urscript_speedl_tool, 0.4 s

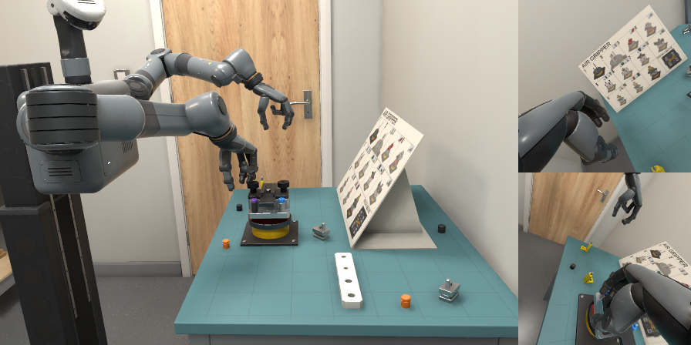R -70 322 1022, 1 100 0, 57 0 82, 38, tips 18 22 123, 26 74 124, 6 77 125, -13 40 67. L 37 241 1335, 1 100 0, -100 1 10, 41, tips 17 -18 124, 26 -76 125, 6 -76 125, -13 -40 66. Base. Camera 467, -2 28 96, 100 6 0

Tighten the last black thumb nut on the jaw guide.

speedl(in_tool([-0.049, 0.037, 0.000, 0.00, 0.00, 0.00]), a=5) # right
rq_move(155) # right
set_thumb([0.000, 0.000, 0.000]) # right
set_index([0.000, 0.000, 0.000]) # right
set_middle([0.000, -0.002, -0.001]) # right
set_ring([0.000, 0.000, 0.000]) # right
speedl(in_tool([0.001, -0.001, -0.001, 0.00, 0.00, 0.00]), a=5) # left
rq_move(146) # left
set_thumb([0.000, 0.000, 0.000]) # left
set_index([0.000, 0.000, 0.000]) # left
set_middle([0.000, 0.000, 0.000]) # left
set_ring([0.000, 0.000, 0.000]) # left
set_base([0.000, 0.000, 0.000])
